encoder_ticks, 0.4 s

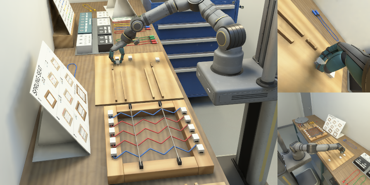R joints 72 61 59 87 -55 28 -2, 556 -239 25, 0 0 -100, 100 0 0, 17, tips 13 24 105, 20 53 105, 5 53 105. Torso joints 574. Base. Camera 621 1302 743, -10 -86 -51, -99 12 -2
2869,2745,2721,3035,1425,2365,2021,17,13,24,105,20,53,105,5,53,105,574,0,0,2048

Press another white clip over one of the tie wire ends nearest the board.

2873,2740,2726,3036,1429,2371,2019,0,15,44,97,19,46,102,5,45,101,574,0,0,2048
